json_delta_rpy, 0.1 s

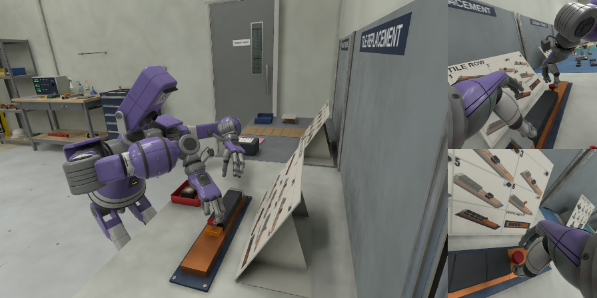R 597 -55 96, 1 0 -100, 96 -29 1, 43, tips 14 18 124, 23 76 125, 6 76 125, -10 40 65. L 514 136 138, 20 -50 -85, -88 29 -38, 86, tips 15 4 124, 24 -97 126, 7 -97 125, -10 -40 66. Base. Camera 1081 -536 561, -62 70 -35, 76 65 -5

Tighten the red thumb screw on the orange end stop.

{"right": {"position": {"x": -3.2, "y": -10.5, "z": 6.4}, "rotation": {"roll": 1.4, "pitch": -1.1, "yaw": 2.3}, "grip": 0.62, "thumb": {"thumb_x": 0.1, "thumb_y": -2.8, "thumb_z": -0.1}, "index": {"index_x": 0.0, "index_y": 3.3, "index_z": -0.1}, "middle": {"middle_x": 0.2, "middle_y": 2.9, "middle_z": -0.1}}}
